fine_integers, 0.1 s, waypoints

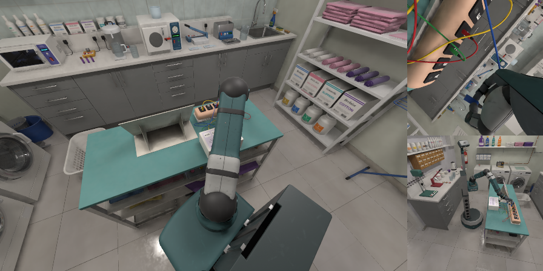R 480 -646 225, -3 -99 -15, 99 -1 -16, 0, tips 17 35 106, 19 56 107, 7 45 63. Base. Head -44 50. Camera -5 120 815, 46 -44 -77, -69 -72 0
47964,-64566,22484,12626,14324,-12624,15,1738,3493,10562,1869,5561,10709,683,4455,6305,0,0,0,-7610,8809

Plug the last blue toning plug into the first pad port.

48876,-67248,22085,12930,13831,-12411,0,1811,4226,10233,1970,4832,10309,683,4458,6298,13,-1,5,-7770,8798
